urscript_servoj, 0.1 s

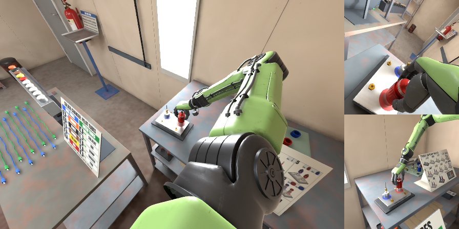R joints -53 92 91 3 87, 373 -509 941, 0 0 -100, 99 11 0, 38, tips 15 20 124, 24 73 125, 7 73 125, -10 40 63. Torso joints 835. Base. Head -52 50. Camera 98 -61 1586, 39 -51 -77, -79 -61 0
servoj([-0.9237, 1.6084, 1.5804, 0.0581, 1.5229])
rq_move(154)
set_thumb([0.015, 0.020, 0.124])
set_index([0.024, 0.073, 0.125])
set_middle([0.007, 0.073, 0.125])
set_ring([-0.010, 0.040, 0.063])
set_torso([0.835])
set_base([0.000, 0.000, 0.0000])
set_head([-0.9089, 0.8729])

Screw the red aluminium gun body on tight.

servoj([-0.9234, 1.6071, 1.5822, 0.0513, 1.5288])
rq_move(194)
set_thumb([0.016, 0.029, 0.123])
set_index([0.024, 0.067, 0.124])
set_middle([0.007, 0.067, 0.123])
set_ring([-0.010, 0.040, 0.060])
set_base([0.000, 0.000, 0.0002])
